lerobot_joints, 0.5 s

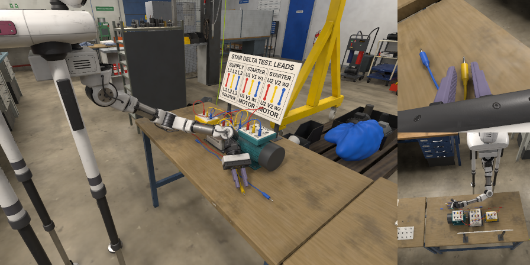R joints -5 53 76 85 -92 -57 -129, 596 -511 25, -33 -76 -56, -92 40 0, 24. Torso joints 677. Base. Camera 96 -963 610, 49 74 -47, 83 -55 -1
{"j1.pos": -5.2, "j2.pos": 52.9, "j3.pos": 76.5, "j4.pos": 84.6, "j5.pos": -92.2, "j6.pos": -57.1, "j7.pos": -128.6, "grip.pos": 22, "t1.pos": 677.0, "forward.pos": 0.0, "left.pos": 0.0, "turn_left.pos": 0.0}

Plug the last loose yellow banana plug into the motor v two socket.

{"j1.pos": -5.1, "j2.pos": 52.3, "j3.pos": 76.6, "j4.pos": 83.9, "j5.pos": -92.0, "j6.pos": -56.9, "j7.pos": -127.7, "grip.pos": 0, "t1.pos": 677.0, "forward.pos": 0.0, "left.pos": 0.0, "turn_left.pos": 0.0}
